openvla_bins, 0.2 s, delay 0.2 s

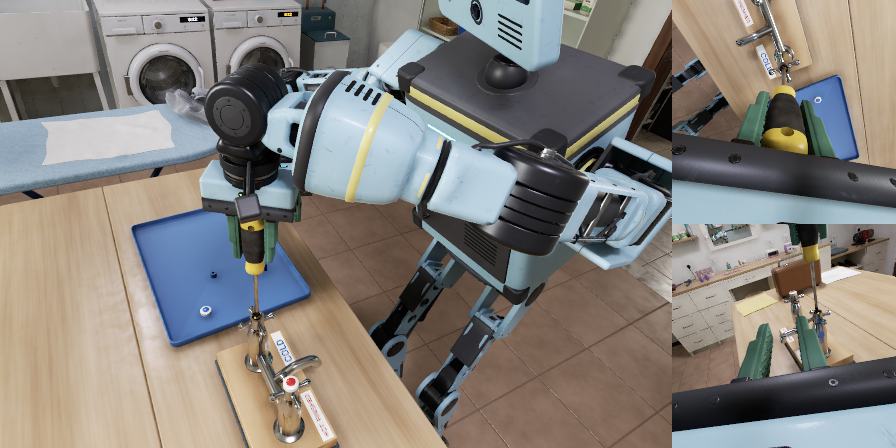R -87 -18 765, 15 69 -70, -98 3 -18, 26. L -111 35 592, -9 78 62, -99 -13 3, 32. Base. Camera 1563, 9 -77 -63

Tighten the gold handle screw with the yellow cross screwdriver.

128 128 128 128 128 128 61 128 128 128 121 193 180 0 128 128 128
